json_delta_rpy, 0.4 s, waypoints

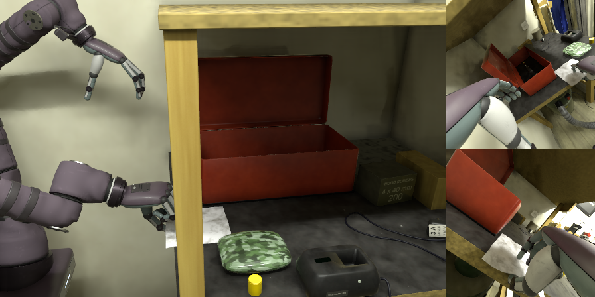R 511 -71 9, 50 0 -86, 86 0 50, 18, tips 15 18 140, 15 67 140, 7 35 80, -9 32 70, -22 32 63. L 364 197 254, 0 0 -100, -100 0 0, 114, tips 15 24 137, 21 -109 141, 4 -109 141, -13 -110 136, -28 -111 118. Camera 503 -799 493, 15 91 -38, 99 -16 0

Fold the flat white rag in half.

{"right": {"position": {"x": -2.9, "y": -0.5, "z": 18.0}, "grip": 0.09, "thumb": {"thumb_x": 0.1, "thumb_y": 5.8, "thumb_z": 0.0}, "index": {"index_x": 0.0, "index_y": -6.1, "index_z": 0.0}, "middle": {"middle_x": 0.0, "middle_y": 0.0, "middle_z": 0.4}, "ring": {"ring_x": 0.0, "ring_y": 0.0, "ring_z": 0.4}, "little": {"little_x": 0.0, "little_y": -0.7, "little_z": -0.2}}, "left": {"position": {"x": -0.2, "y": 0.3, "z": 0.1}}}
